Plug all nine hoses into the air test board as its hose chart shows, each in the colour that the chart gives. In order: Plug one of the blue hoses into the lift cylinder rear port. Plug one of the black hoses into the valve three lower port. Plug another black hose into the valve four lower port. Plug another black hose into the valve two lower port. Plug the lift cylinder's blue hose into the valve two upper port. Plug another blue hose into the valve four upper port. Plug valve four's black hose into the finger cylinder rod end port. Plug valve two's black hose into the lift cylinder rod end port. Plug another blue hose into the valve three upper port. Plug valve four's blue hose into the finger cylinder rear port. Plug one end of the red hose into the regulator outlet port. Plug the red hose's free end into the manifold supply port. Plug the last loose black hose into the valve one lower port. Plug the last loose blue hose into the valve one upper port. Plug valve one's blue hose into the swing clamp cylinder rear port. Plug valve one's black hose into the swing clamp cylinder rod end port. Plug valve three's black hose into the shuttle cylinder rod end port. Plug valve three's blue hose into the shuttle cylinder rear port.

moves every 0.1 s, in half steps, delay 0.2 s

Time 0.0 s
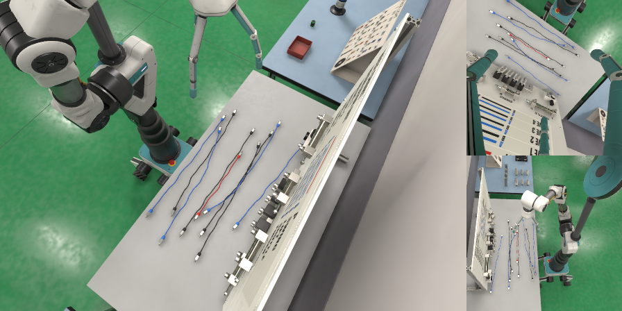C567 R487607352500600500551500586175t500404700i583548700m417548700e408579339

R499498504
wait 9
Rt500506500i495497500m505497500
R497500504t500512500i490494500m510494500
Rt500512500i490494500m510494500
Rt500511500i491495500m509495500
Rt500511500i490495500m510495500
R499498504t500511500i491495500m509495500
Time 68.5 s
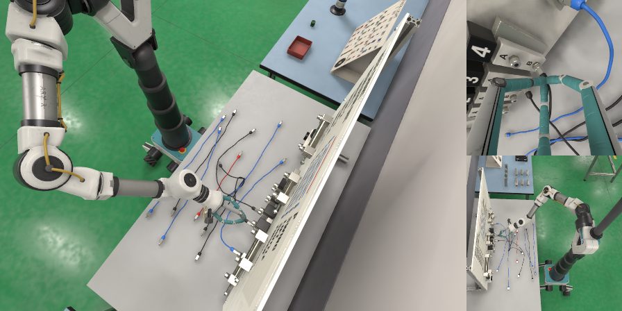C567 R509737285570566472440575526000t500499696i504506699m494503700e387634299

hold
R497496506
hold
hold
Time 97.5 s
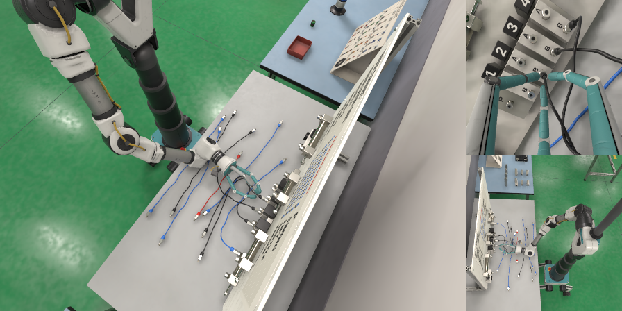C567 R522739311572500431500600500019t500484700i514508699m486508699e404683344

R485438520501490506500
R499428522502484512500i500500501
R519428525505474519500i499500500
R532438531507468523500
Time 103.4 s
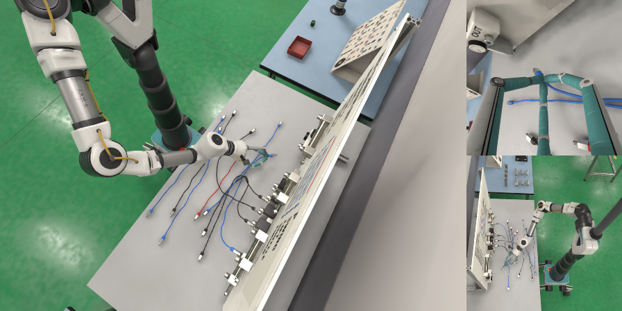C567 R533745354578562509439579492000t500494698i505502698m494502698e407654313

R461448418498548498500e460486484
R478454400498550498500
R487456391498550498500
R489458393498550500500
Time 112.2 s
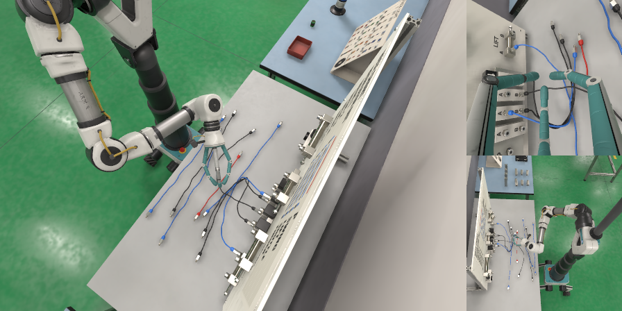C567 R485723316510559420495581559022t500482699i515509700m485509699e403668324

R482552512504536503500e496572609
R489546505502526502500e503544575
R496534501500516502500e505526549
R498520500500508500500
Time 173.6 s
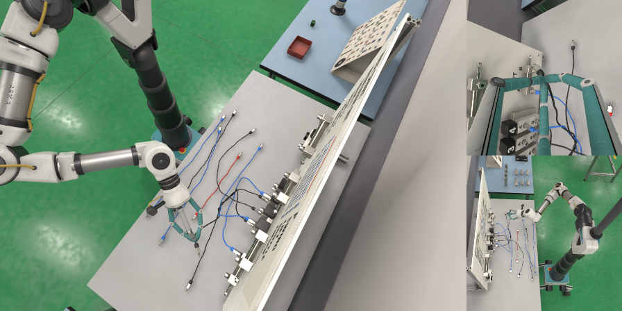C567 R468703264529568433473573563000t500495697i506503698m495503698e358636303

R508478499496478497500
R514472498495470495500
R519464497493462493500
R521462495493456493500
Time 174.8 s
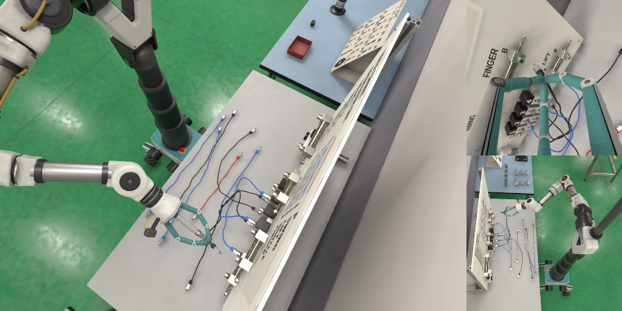C567 R480690262567559455452581534000t500495697i505503698m495503698e345621303

hold
hold
hold
hold
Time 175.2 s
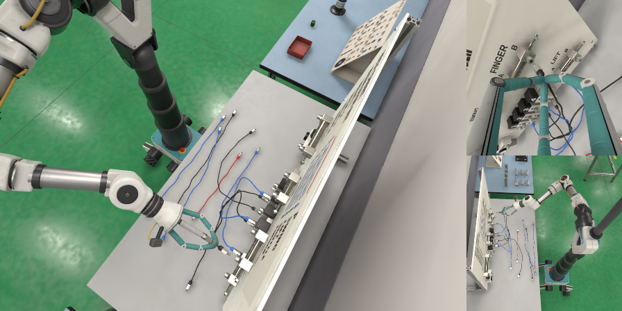C567 R485689260572557461449582527000t500495697i505503698m495503698e346620303

R508498499
R515500496
R521500493
R522500491
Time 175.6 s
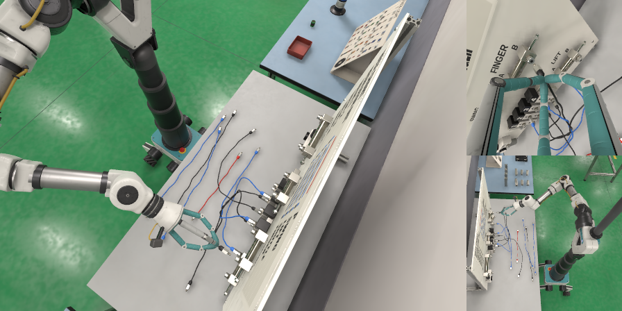C567 R485689260572557462449582527000t500495697i505503698m495503698e347621302

R519498493
R517496492500498500500
R513492492500498502500
R511490494502498502500
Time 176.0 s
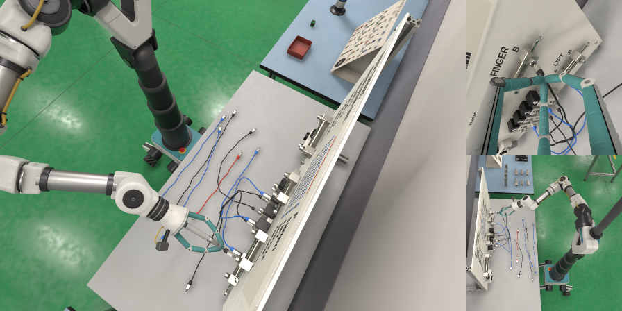C567 R489689258572557462449582527000t500495697i505503698m495503698e350623302

R511490495502498502500
hold
hold
R506496501
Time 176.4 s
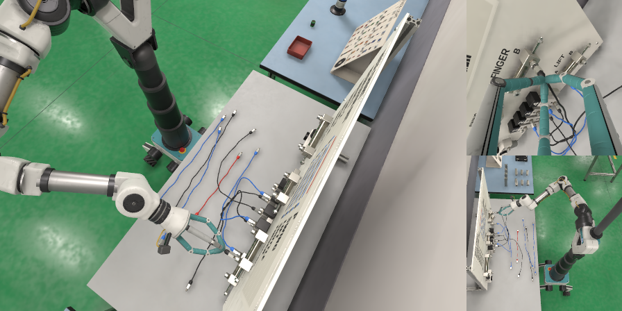C567 R490689257572559463448581527000t500496697i505504698m495503698e351622301

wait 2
R510494499
R515492496
R519492493
R522492491
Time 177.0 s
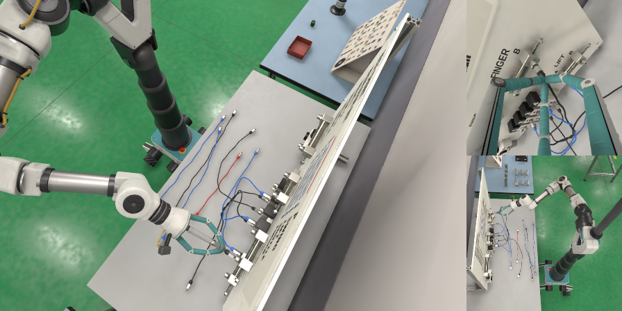C567 R490689257572559463448581527000t500497697i505504698m495504698e352622301

R524490489
R526488488
R526488488
R526488488
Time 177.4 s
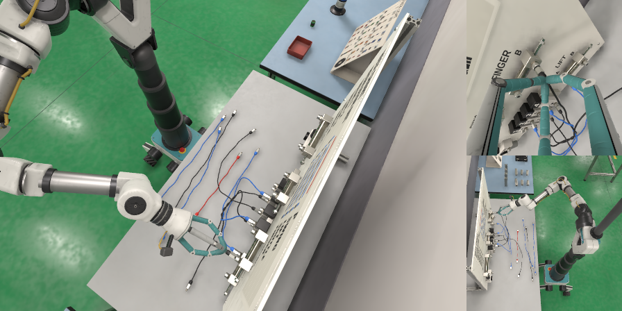C567 R491688256572559464447581527000t500498697i505506698m495505698e353622300

R522492491
R519492493
hold
hold
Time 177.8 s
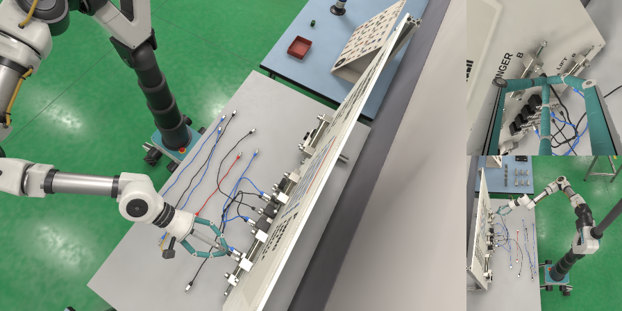C567 R492688255572560464447580528000t500500696i505508698m495507698e355622300

hold
R512494498
R508496503
R501496506
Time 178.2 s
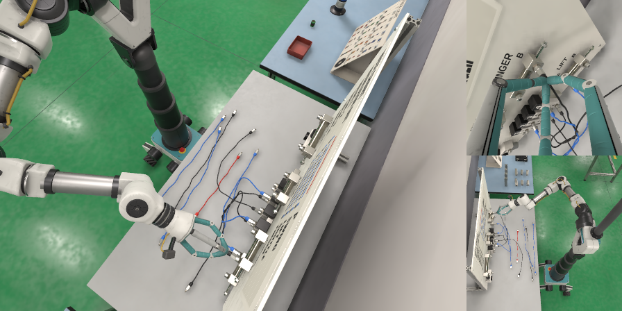C567 R493688255571560464447580527000t500500696i505508698m495507698e355623300

R495498509
R492498511
R490498511
R491498509
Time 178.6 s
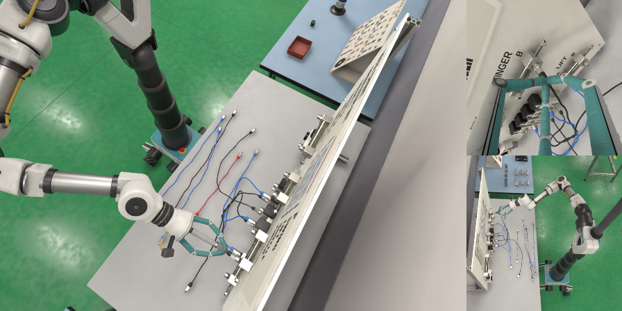C567 R492688256572559463447580527000t500499696i505507698m495506698e354622300

hold
hold
hold
R497496506
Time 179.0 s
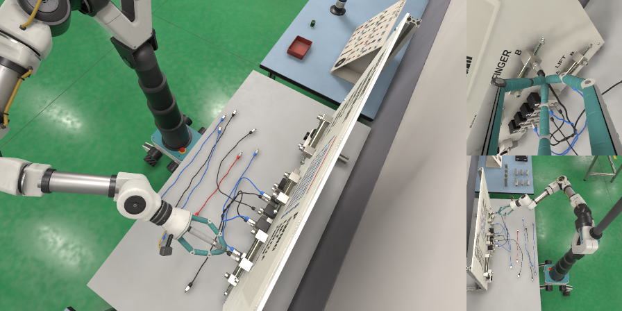C567 R491688256572559463448581527000t500497697i505505698m495504698e352622301

R499496504t500507497i486491493m515491493
Rt500496500i498498498m502498498
Rt500489502i507503501m493503501
R499494504t500488503i508504502m492505501
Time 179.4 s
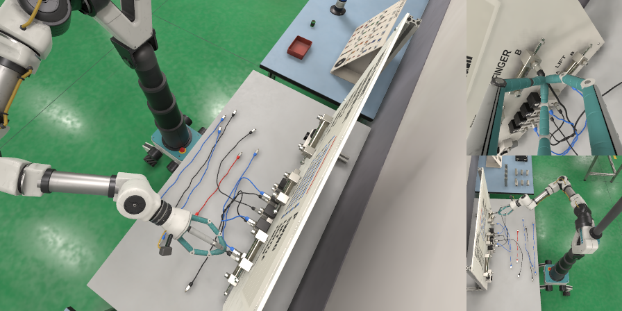C567 R491688256572559463448581527000t500497697i505504698m495504698e352622301

Ri507504502m493505501
Rt500497501i503502501m497502501
hold
Ri499499500m501500500
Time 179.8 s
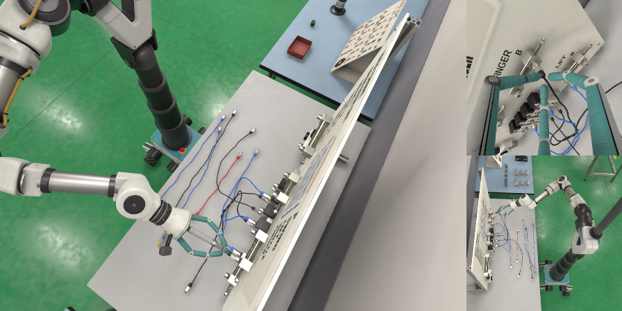C567 R490688256572559463448581527018t500485700i513508700m487508699e352622301

hold
hold
R495492505i501500500m499500500
R491486509
R478478513500504500500
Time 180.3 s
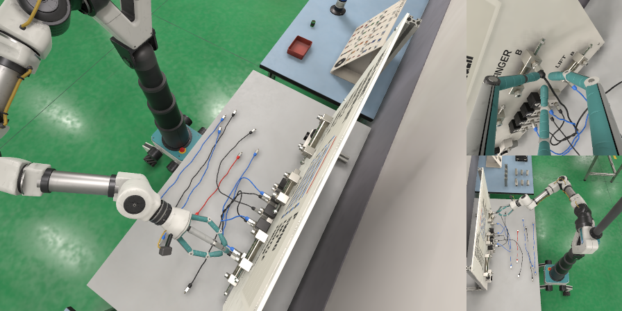C567 R491688256572559463448581527018t500484700i513507700m486508700e352622301

R464474513500508500500
R448482509502518500500
R439496501502526500500
R432510494504536503500
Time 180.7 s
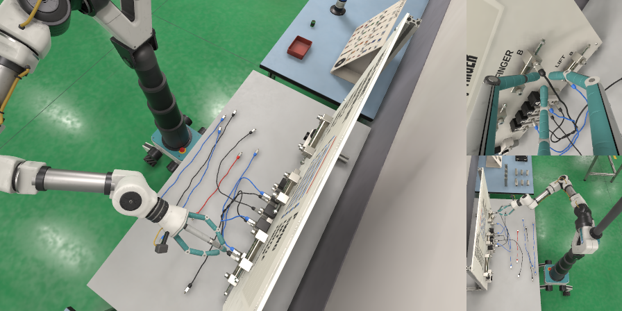C567 R488686257572559462448581528020t500484700i514508700m486508700e349620301

R429522488504542503500
R436532483504546503500
R446542482504548501500
R464552481504548503500
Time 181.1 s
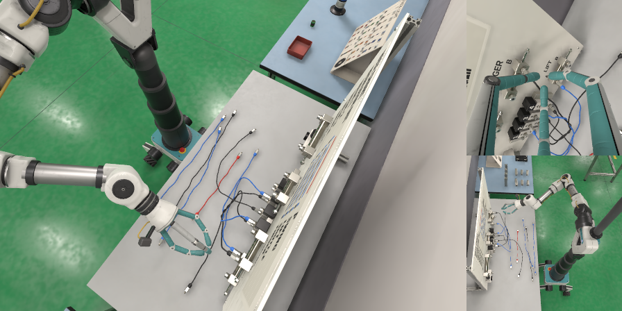C567 R477687256563560451453580538020t500484700i514508700m485508700e344618303

R479562479504548503500
R491568478504548503500e557560494
R495570477504548503500e565564497
R497570477504548503500
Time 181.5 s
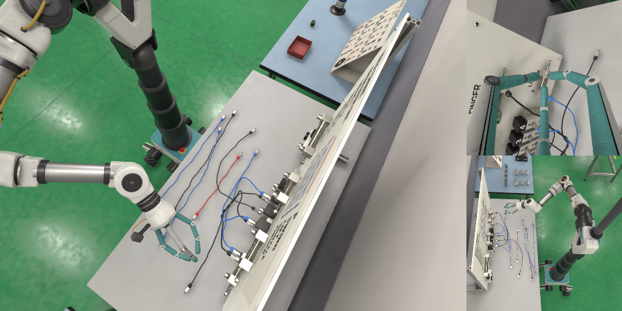C567 R468695251548562438465578551020t500484700i514508700m485508700e347623303

R497570477506548503500
R497572477506548503500
R497570477504548503500
R497570477504548503500
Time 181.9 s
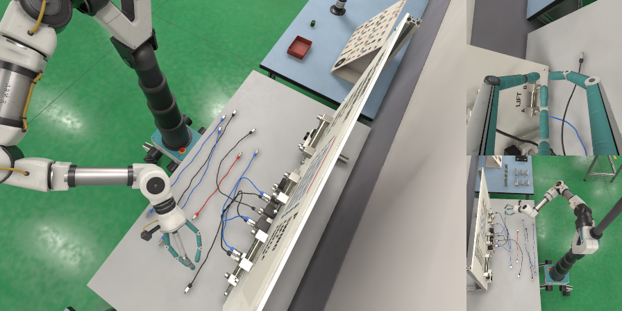C567 R466708246529565429479576561020t500484700i514508700m485508700e359634303

R497570475504548503500
R497572475504546503500
R497572475504546503500
R499574480504542503500
